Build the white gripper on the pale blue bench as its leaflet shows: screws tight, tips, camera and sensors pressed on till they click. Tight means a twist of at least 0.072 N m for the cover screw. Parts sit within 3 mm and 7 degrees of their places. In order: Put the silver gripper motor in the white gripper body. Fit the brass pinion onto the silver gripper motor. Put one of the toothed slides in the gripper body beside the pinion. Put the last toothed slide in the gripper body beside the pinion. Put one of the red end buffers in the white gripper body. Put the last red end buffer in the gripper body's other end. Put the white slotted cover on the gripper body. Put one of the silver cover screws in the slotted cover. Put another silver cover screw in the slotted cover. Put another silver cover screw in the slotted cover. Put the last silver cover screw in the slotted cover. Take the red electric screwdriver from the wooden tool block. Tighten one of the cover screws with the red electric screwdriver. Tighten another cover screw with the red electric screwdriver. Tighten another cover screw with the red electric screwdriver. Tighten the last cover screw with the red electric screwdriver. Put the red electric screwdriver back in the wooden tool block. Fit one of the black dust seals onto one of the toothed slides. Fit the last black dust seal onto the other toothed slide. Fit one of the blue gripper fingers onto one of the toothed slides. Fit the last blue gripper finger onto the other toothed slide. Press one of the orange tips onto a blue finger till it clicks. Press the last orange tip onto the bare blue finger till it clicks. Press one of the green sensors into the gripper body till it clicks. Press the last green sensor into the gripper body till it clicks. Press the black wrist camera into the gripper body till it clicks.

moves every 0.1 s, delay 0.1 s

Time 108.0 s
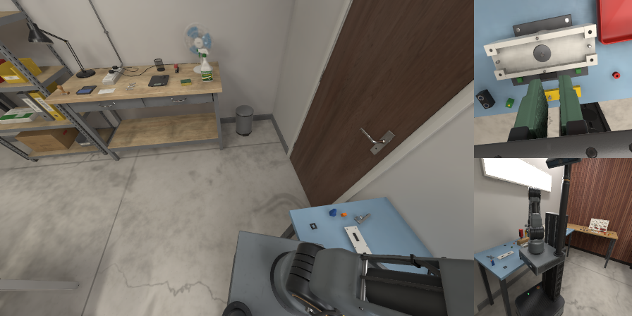C550 R624653218520598503515500401016e571539242

R476490508
R488497504
hold
hold
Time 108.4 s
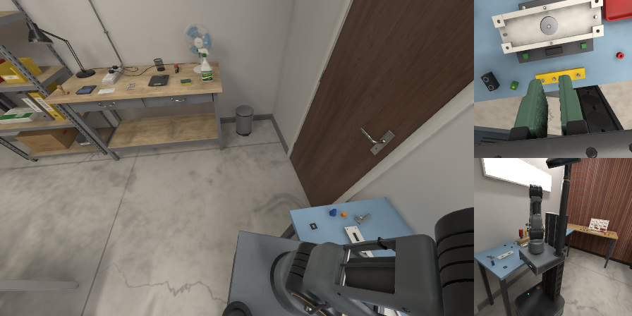C550 R616649220520598503515500401016e559536249

hold
B499500501
B493500506
B481500515
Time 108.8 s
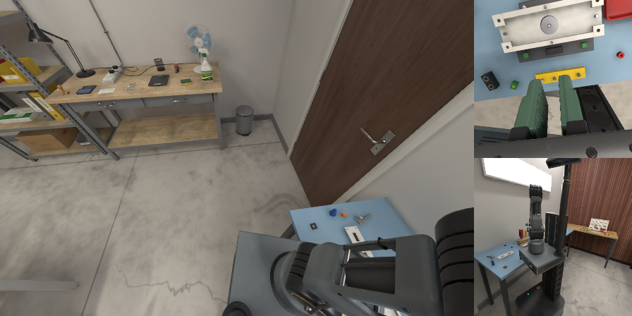C550 R616649220519598503515500401016e559536249

B466499527
B453498537
B444498543
R500500500 B438498546
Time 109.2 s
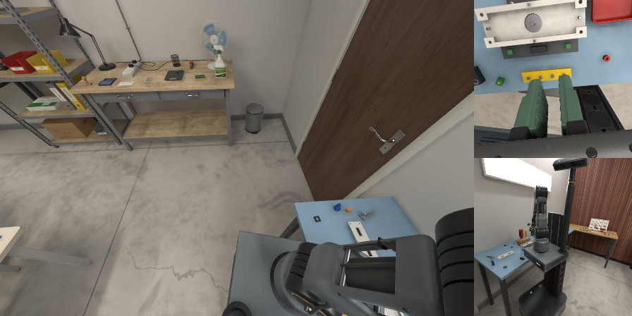C550 R616649220519598503515500401016e560536251

B436497548
B437497549
B443498543
B452498535
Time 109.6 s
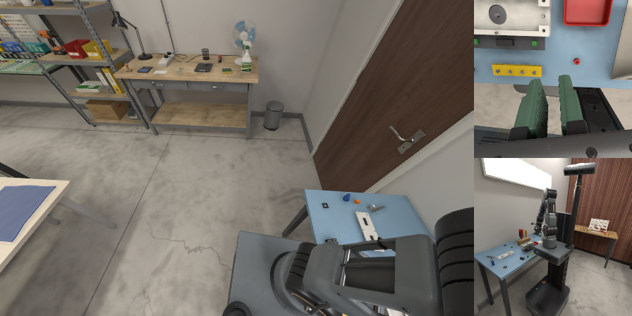C550 R616649220519598503515500401016e560536252

B463499527
B477499516
B491500504
R500500501 B499500492
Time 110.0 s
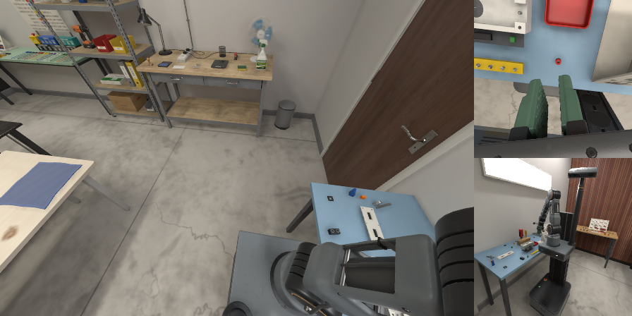C550 R616649220519598503515500401016e559536250

B501500477
B500500462
B500500450
B500500440
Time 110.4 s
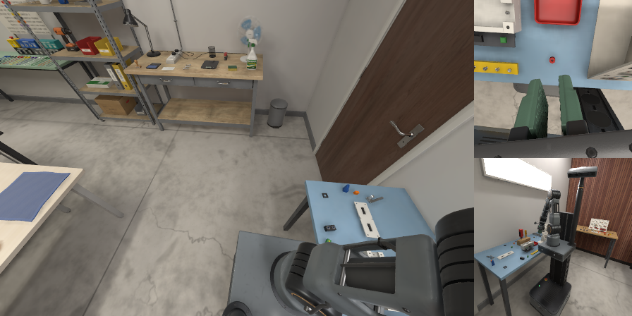C550 R616649220519598503515500401016e559536249

R500500500 B501500431
B501500425
B500500421
R500500500 B500500421
